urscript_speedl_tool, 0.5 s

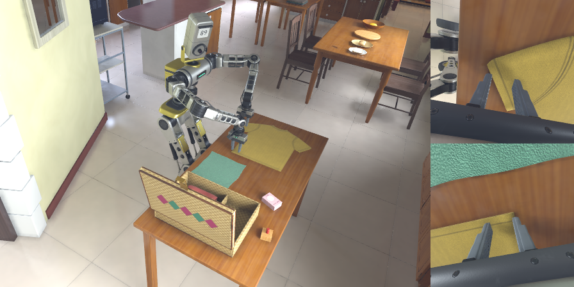R 231 1261 1637, 0 100 0, -87 0 49, 36. L 301 1265 1942, 1 100 0, 87 -1 -49, 36. Base. Camera 1287, 5 60 80, 100 -8 0

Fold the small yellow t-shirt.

speedl(in_tool([-0.004, 0.000, 0.019, 0.00, 0.00, 0.00]), a=5) # right
rq_move(171) # right
speedl(in_tool([0.003, 0.005, 0.012, 0.00, 0.00, 0.00]), a=5) # left
rq_move(171) # left
set_base([0.000, 0.000, 0.000])
